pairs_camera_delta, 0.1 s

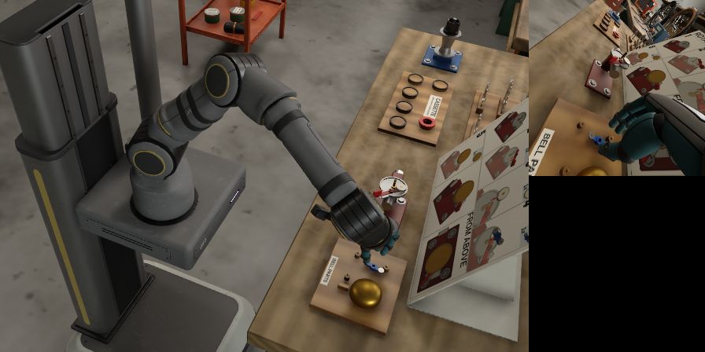R 198 139 1010, -4 72 69, 74 -44 51, 24, tips 13 21 105, 18 57 106, 4 58 105. Base. Camera 855, 4 -72 -70

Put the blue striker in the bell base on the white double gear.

position x=+1 y=+0 z=-1 rotation rx=+0.9 ry=-6.0 rz=-5.6 grip=-1 thumb thumb_x=+0 thumb_y=-1 thumb_z=+0 index index_x=+0 index_y=+0 index_z=+0 middle middle_x=+0 middle_y=+0 middle_z=+1 | base forward=+0 left=+0 turn_left=+0.0
